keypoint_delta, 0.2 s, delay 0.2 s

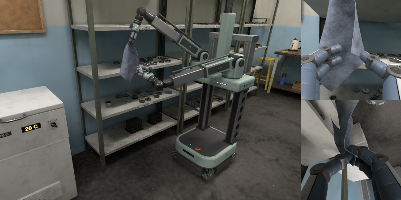R -155 195 1634, -35 93 -15, 31 -3 -95, 0, tips 0 -5 146, 12 3 148, -12 4 147. L -70 388 1590, -58 -34 74, 79 0 62, 31, tips 0 25 146, 12 -24 147, -12 -24 147. Camera 1442, 1 38 92, 100 -2 0

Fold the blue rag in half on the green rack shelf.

R500500500t500513493i500487494m500489495 L485492528514490503504491501t500500500i500500501m500500501
